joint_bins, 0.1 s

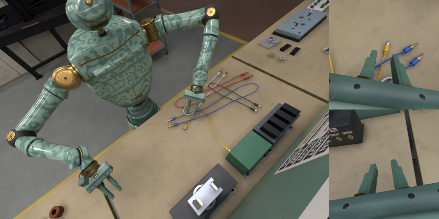R joints 46 74 -50 117 -155 54 33, 552 -358 952, 76 9 -64, 12 -99 0, 28. L joints 112 51 -143 116 14 -1 -116, 462 153 881, 32 -67 -67, -91 -42 -1, 28. Torso joints 308. Base. Camera 787 -143 1596, -52 24 -82, 62 77 -17

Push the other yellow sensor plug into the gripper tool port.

128 128 128 128 128 128 128 64 125 124 129 122 124 137 125 66 128 128 128 128
